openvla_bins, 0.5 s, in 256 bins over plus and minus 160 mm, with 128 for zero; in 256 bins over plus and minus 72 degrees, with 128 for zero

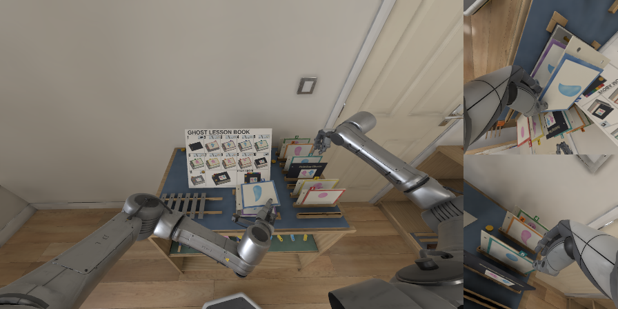R 436 -26 769, 0 75 67, -2 -67 75, 18, tips 16 33 134, 25 68 136, 6 68 135, -11 68 132. L 160 204 646, 48 -62 62, -10 -74 -66, 0, tips 17 -42 134, 26 -59 136, 7 -58 135, -11 -46 60. Base. Head -12 41. Camera 1469, 0 -75 -67

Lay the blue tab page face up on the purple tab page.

128 128 128 128 128 128 45 128 128 128 128 128 128 128 128 128 128 128 128 128 133 132 128 128 128 0 127 128 128 128 128 128 128 128 128 128 128 128 128 128 128 128 128
